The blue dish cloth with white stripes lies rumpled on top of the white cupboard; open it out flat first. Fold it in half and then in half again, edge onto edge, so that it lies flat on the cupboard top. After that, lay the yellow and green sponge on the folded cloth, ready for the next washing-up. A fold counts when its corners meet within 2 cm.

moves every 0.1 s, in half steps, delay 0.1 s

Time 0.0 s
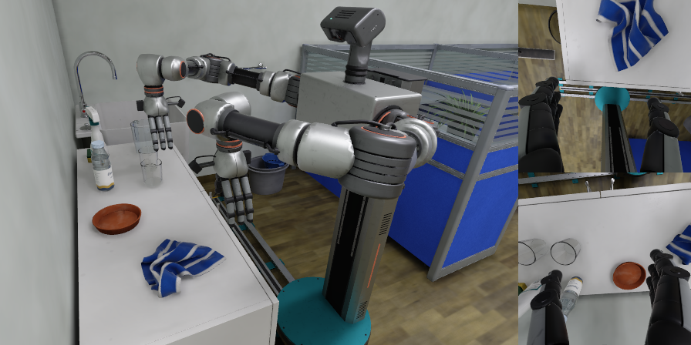C527 R419606514500600500545500411126t500425645i523574647m500574647r477574647e454561592 L487611424500600500455500589126t500576645i523426647m500426647r477426647e549554369

hold
Li500498499r500498499
Li500490495r500490495
Li500486493r500486493
Li500480489r500480489
Li500484491r500484491
Li500487491r500487491
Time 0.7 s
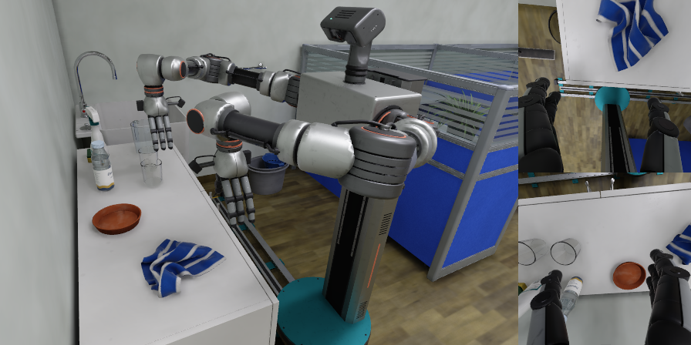C527 R419606514500600500545500411126t500425645i523574647m500574647r477574647e454561592 L487611424500600500455500589126t500576645i523413640m500426647r477413640e549554369

Li500491492r500491492
hold
hold
Ri500503499r500503499
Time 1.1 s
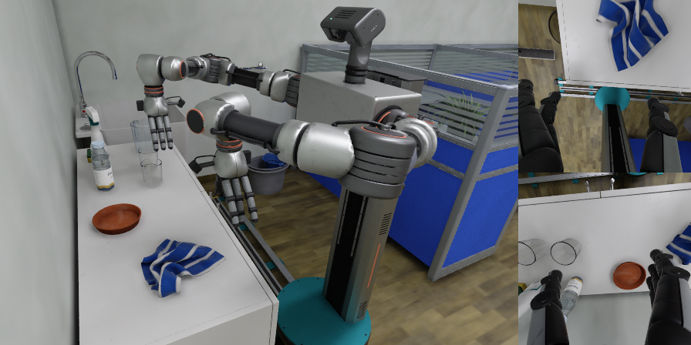C527 R419606514500600500545500411126t500425645i523574647m500574647r477574647e454561592 L487611424500600500455500589126t500576645i523400631m500426647r477400631e549554369

Ri500511495r500511495 Li500499500r500499500
Ri500517491r500517491
Ri500520489r500520489
hold
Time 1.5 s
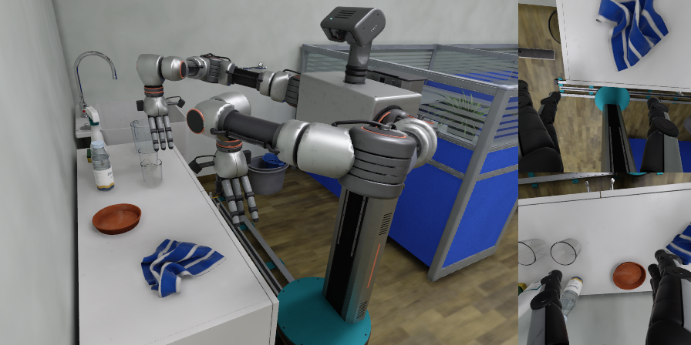C527 R419606514500600500545500411126t500425645i523582643m500574647r477582643e454561592 L487611424500600500455500589126t500576645i523397628m500426647r477397628e549554369

Ri500513491r500513491
Ri500507494r500507494
hold
Ri500504496r500504496 Lm500501500
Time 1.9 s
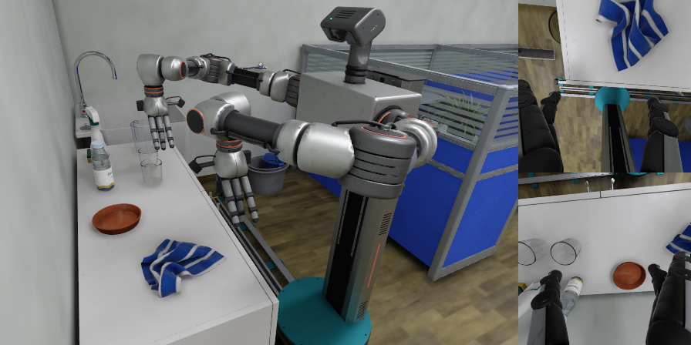C527 R419606514500600500545500411126t500424645i523599633m500574647r477599633e454561592 L487611424500600500455500589126t500576645i523398629m500426647r477398629e549554369

R503508486500488500500t500506500m500494500 L497506502500486500500t500494500m500506500
R509520466500470500500t500512500m500489500 L494516506500464500500t500488500m500512500
R512526452500458500500m500489500 L492524505500450500500m500512500
R513528449500454500500t500510499m500490499 L490526506500446500500t500490499m500511499
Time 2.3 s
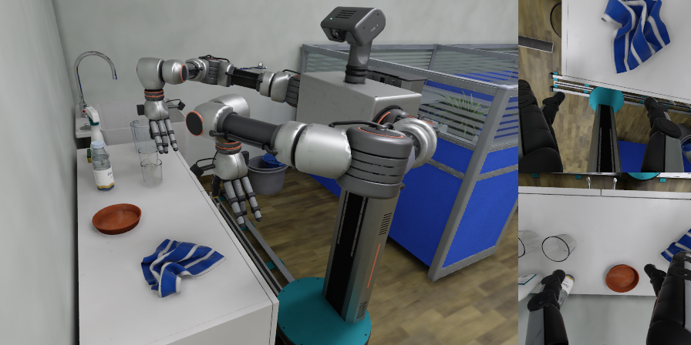C527 R421609509500600500558500418116t500432646i523599633m500566647r477599633e453562589 L486613425500600500440500580116t500568646i523398629m500435647r477398629e549555370

R514528448500454500500t500508499m500489499 L491526508500446500500t500492500m500511500
R514528451500456500500t500507500m500489500 L491524508500446500500t500493500m500511500
R514526451498456501500t500506500m500488500 L491522508500448500500t500494500m500512500
R514528451498456501500t500506500m500487500e494506464 L493524507500448500500t500494500m500512500
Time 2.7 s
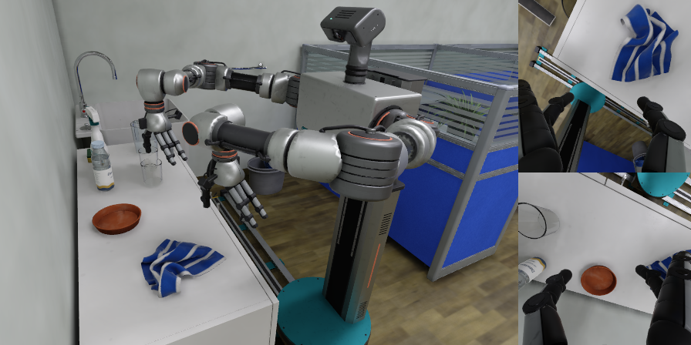C527 R423615498500600500583500444094t500441645i523599633m500553646r477599633e450565580 L484619427500600500412500548094t500559646i523398629m500448647r477398629e546557371

R514528451500456500500t500507500m500488500 L492526505500446500500t500493499m500512500e493502504
R513526449500456500500t500508500m500488500 L490524506500446500500t500492499m500512500
R513526449498456501500t500509500m500488500 L491522508498448501500t500491500m500512500
R514528451498456501500t500509500m500488500 L491524508499448503500t500491500m500511500
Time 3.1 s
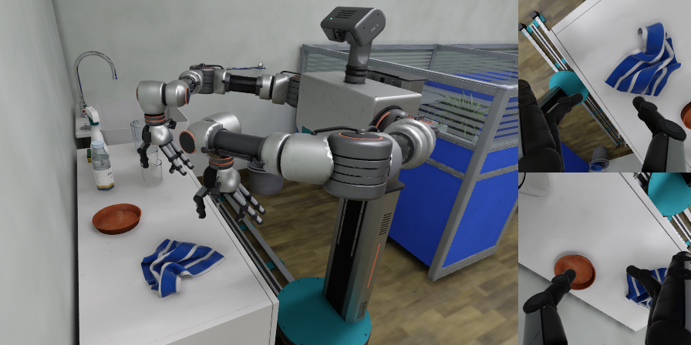C527 R426621487500600500597500475074t500448645i523599633m500539647r477599633e449567571 L482625428501600500400501508073t500552645i523398629m500461647r477398629e543558373

R512528452500456500500t500509500m500495500 L491524508501446502500t500490500m500505500
R514528451500456500500t500509500m500495500 L493524507500446500500t500491500m500505500
R514528451498456501500t500509500 L493524507500448500500t500491500
R514526451498456501500t500511500 L491524508500448500500t500489500
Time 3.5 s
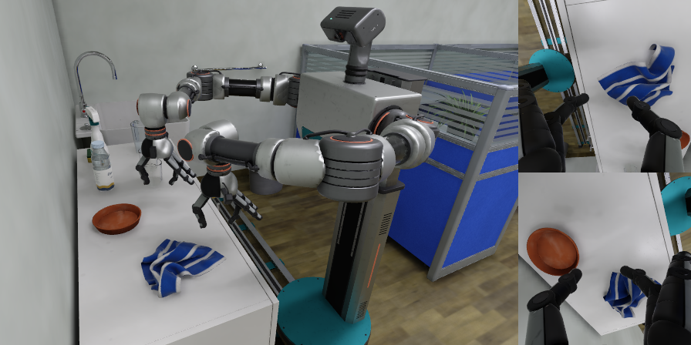C527 R430628476500600500600500510056t500457645i523599633m500531647r477599633e448571561 L480630430500600500406500467055t500542645i523398629m500469647r477398629e541560374

R514528451500456500500t500508500m500499500 L491524508500448500500t500497500m500505499
R514528451500456500500t500507499i500503498m500487497r500503498 L491524508500446500500t500488498i500502502m500519495r500502502e489502509
R513526449498456501500t500502500i500504496m500499500r500504496 L490524506500446500500t500497500i500500499m500499500r500500499
R513526449498456501500t500504499m500497499e508506452 L492524505500448500500m500497501
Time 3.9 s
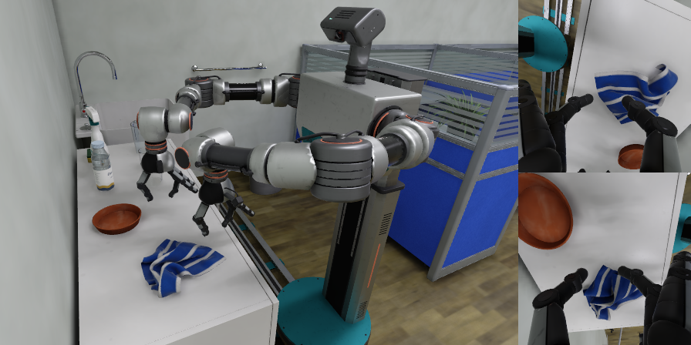C527 R432634465501600500590499543041t500466645i523599632m500525646r477599632e449575550 L478636432500600500427500432036t500534645i523398630m500480645r477398630e538561376

R514528451500456500500t500503500m500506501 L493524507501448502500t500499500m500490502
R514528451498456501500 L491524508501446502500i500496496r500496496
R514528451498456501500 L491524508500446500500t500498500i500496496r500496496
R512526452500456500500 L491524508500448500500i500496496r500496496
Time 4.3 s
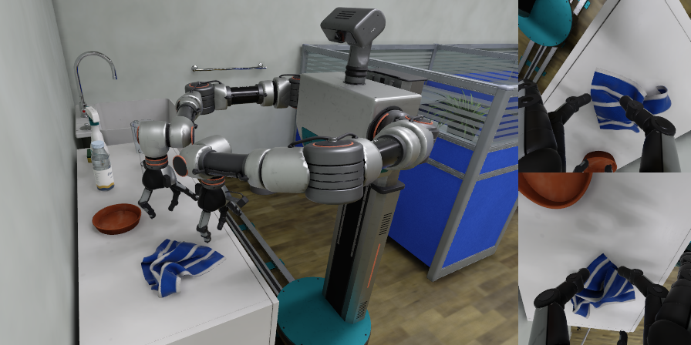C527 R436640453500600500570500571041t500469645i523602629m500528646r477602629e451577539 L476641433500600500461500408042t500532645i523401632m500472646r477401632e536564378

R512526455498460501500 L493522507500452500500
R512522459499464503500 L493518504500458500500
R507514474499476503500 L495512503500472500500
R504506491 L499506503500488500500i500496496r500496496
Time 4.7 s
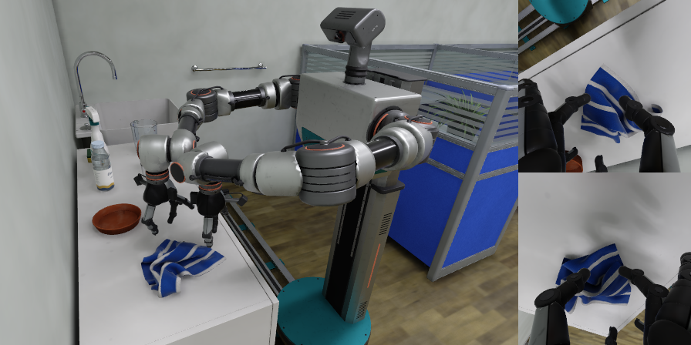C527 R438645444500600500546500589042t500469645i523603629m500529646r477603629e455580529 L474645435501600500495500400042t500531645i523402633m500471646r477402633e534566380

R502500499500498500500
hold
R500500500
R500522500 L501520497i500496496r500496496
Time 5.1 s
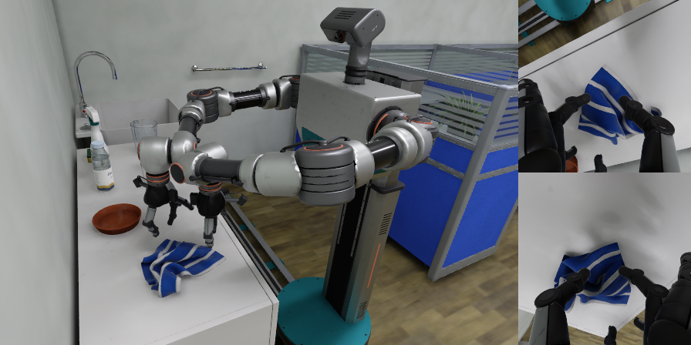C527 R438646443500600500544500590042t500469645i523603629m500529646r477603629e456581527 L474646435501600500498500400042t500531645i523402633m500471646r477402633e533567381

R500552500 L501552494
R499570498e508532497 L500570493
R499570498e508530495 L500570496
R500558500 L500558500i500496496r500496496
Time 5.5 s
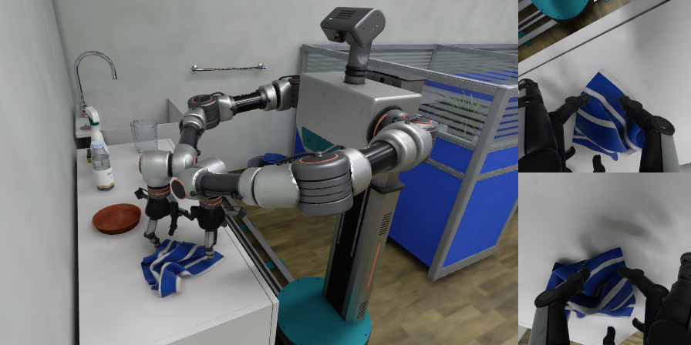C527 R438657443500600501544499590042t500469645i523603629m500529646r477603629e457586526 L474657434501600500498500400042t500531645i523402633m500471646r477402633e533572381

R501544502 L500544500
R501528502 L500526500
L502524499
Rt500501500m500500501 Li500495496m500500501r500495496
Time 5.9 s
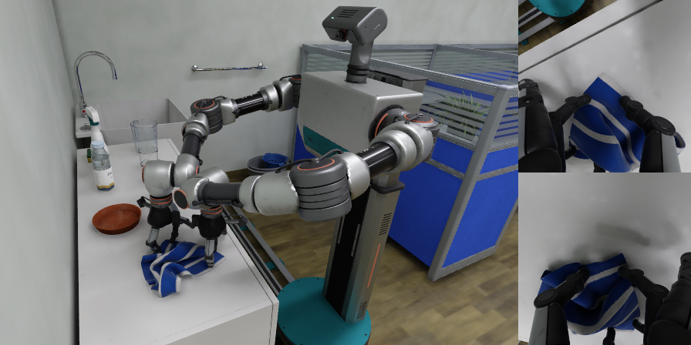C527 R439663444499600500544501590041t500468645i523603629m500527645r477603629e458590525 L475663434500600499498499400042t500532645i523402633m500473645r477402633e532576382

Rt500505499i500498502m500495500r500498502 L500524496502500499500t500495499i500496497m500505500r500496497
R497522499t500508499i500496504m500489499r500496504 Lt500490498i500500499m500512498r500500499
Rt500510498i500494505m500486498r500494505 Lt500487497i500505504m500517496r500505504
R497518499t500510498i500494505m500488498r500494505 L498518497t500488498i500506505r500506505
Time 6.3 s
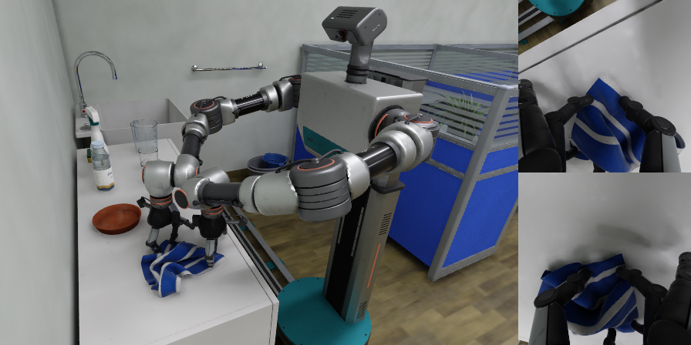C527 R438663443499600499544501590029t500473643i523600632m500520644r477600632e458590525 L475663434499600499498499400028t500527643i523402633m500482643r477402633e532576382

R499510503t500510499i500494505m500490498r500494505 L499510498t500490499i500506505m500509498r500506505
R498506504t500509499i500494505m500493498r500494505 L498506501t500492500i500507505m500505500r500507505
Rt500508500i500493505m500494499r500493505 Lt500494500m500504500
Rt500507500i500493505m500495499r500493505 Lt500494501i500505503m500504500r500505503
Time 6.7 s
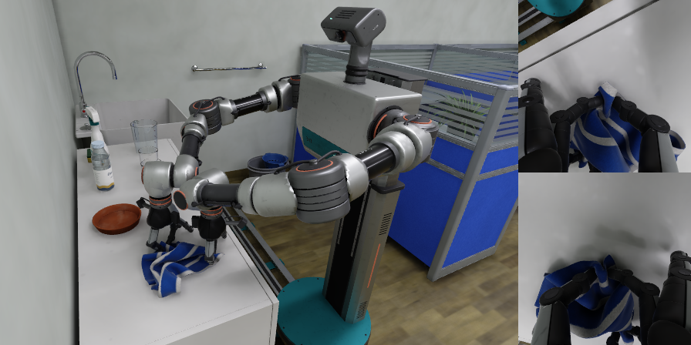C527 R438663443499600500544501590009t500483642i523593637m500510642r477593637e458590526 L474664434500600499498499400008t500516641i523409639m500491642r477409639e532576382

Rt500506500i500494504m500495500r500494504 Li500505503m500504500r500505503
Rt500505500i500494503m500495499r500494503 Lt500496501i500506503m500504500r500505503
Rt500504500i500496502m500495499r500496502 Lt500496500i500506503m500505499r500505503
Rt500504500i500497502m500495499r500497502 L500506500m500505499r500504502
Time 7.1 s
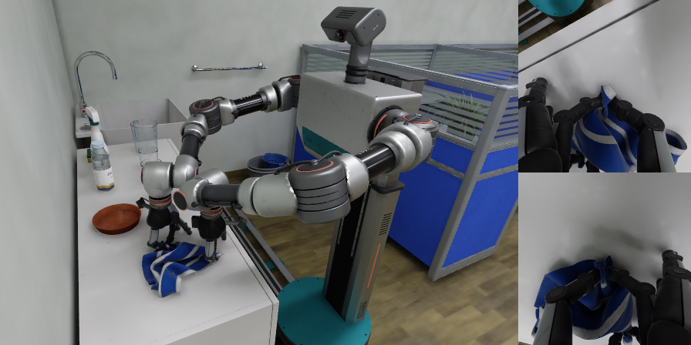C527 R438663443499600500544500590001t500488641i523586642m500506642r477586642e458590526 L474664434500600499498499400001t500512641i523415642m500494642r477414641e532576382

Rt500504500i500495502r500495502 Lt500496500i500505502r500503502
Rt500505499i500496502m500494498r500496502 Li500505502m500506498r500503501
R501506502i500498501m500493498r500498501 L500506500i500505502
Rt500506499i500497501r500497501 Lt500495500r500501500
Lm500507498r500503501
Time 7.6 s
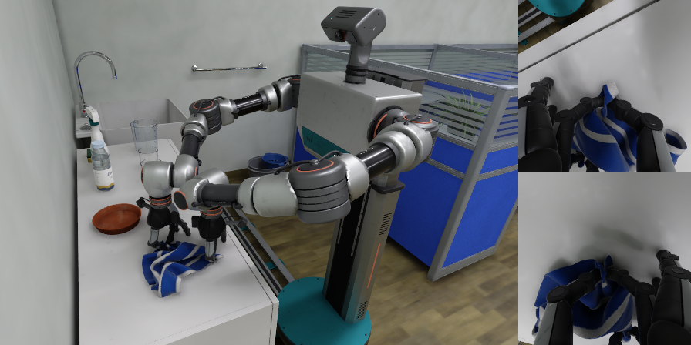C527 R438663443499600500544500590000t500488642i523582644m500506643r477582644e458590526 L474663434500600500498500400000t500511642i523422645m500494643r477419644e532576382

Ri500498501r500498501 Lr500504501
Rt500507498i500498501m500492497r500498501 Lt500495499m500508497
Rm500491497
Lt500494499m500509497
Rm500491496
Rt500507498m500490496
R498508501 Lm500510496
Lt500493498
R498498501 L500500500
R498482501 L500482500
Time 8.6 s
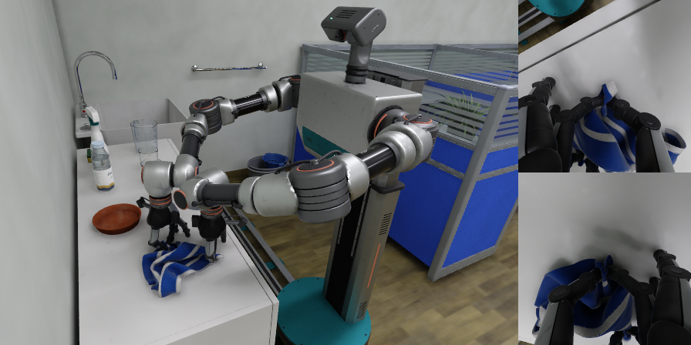C527 R438663443499600500544500590000t500489643i523578645m500507644r477578645e458590526 L475663434500600499498499400000t500510643i523422645m500493644r477423645e532576382

R498462501t500508497 L499462498m500511495
R501446502m500489495 L500446500t500493497
R503446501 L501448502e502468499
R500458500 L500456500e503470498
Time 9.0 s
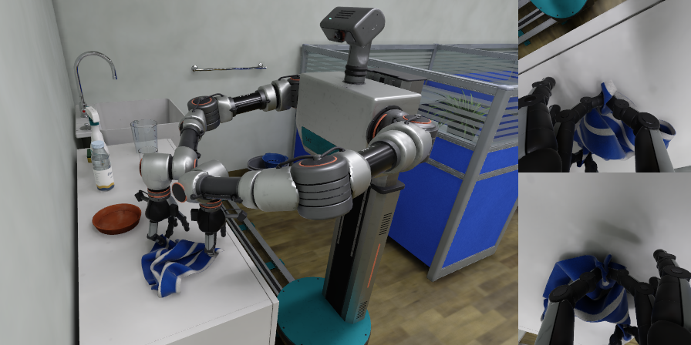C527 R438656443500600500544500590000t500489644i523578645m500507644r477578645e456586527 L474656434500600500498500400000t500510643i523422645m500493644r477423645e533572381

R499474498 L500472500
R499490498
hold
L500500500
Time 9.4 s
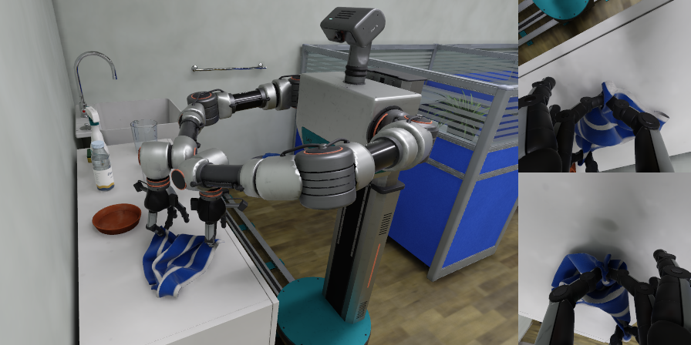C527 R438649443500600500544500590000t500489644i523578645m500507644r477578645e456583527 L474649434500600500498500400000t500510643i523422645m500493644r477423645e533568380

hold
R500500500
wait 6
R489480498497514502500e497482507 L487480480497512502500
R477462493492528505500 L474462462494526506500
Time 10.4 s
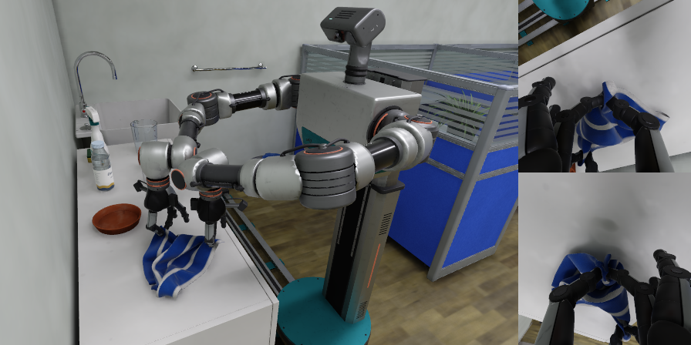C527 R438649443500600500546500589000t500489644i523578645m500507644r477578645e456581527 L474649433500600500496500400000t500510643i523422645m500493644r477423645e534567380

R474454493490534506500 L469454455493530507500
R472452494492534505500 L471454454490530506500
R471452492493534507500 L469452455490530506500
R471454492493534507500 L468454454491530508500
